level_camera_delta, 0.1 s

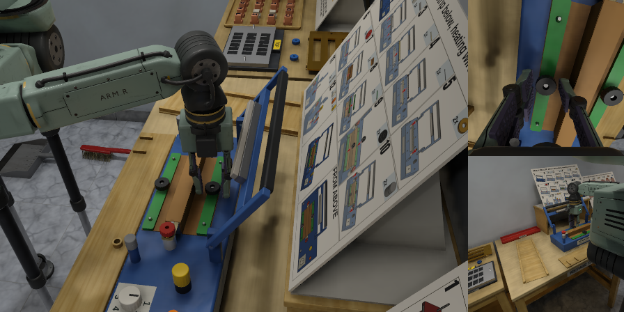R -60 574 611, 0 100 1, -100 0 -2, 35. Base. Camera 660, -2 64 77, 100 4 0

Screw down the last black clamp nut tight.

R500495500500500500500 B500500500
